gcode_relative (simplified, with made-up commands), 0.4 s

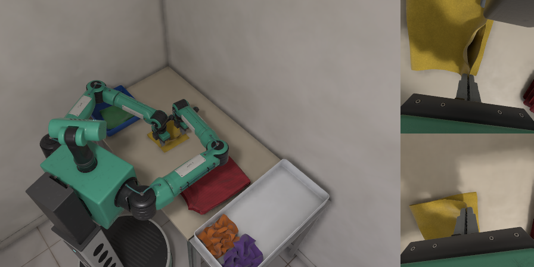R 633 -43 56, 0 0 -100, -30 -95 0, 2. L 505 7 57, 0 1 -100, -31 -95 -1, 2. Base. Camera -299 -758 1543, 52 33 -79, 54 -84 0

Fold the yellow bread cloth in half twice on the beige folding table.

T1 G91 G1 X-1.1 Y-2.7 Z-19.2 A0.0 B0.0 C0.0 S6.2
T2 G91 G1 X-0.9 Y-3.9 Z-20.4 A0.0 B0.0 C0.0 S0.0
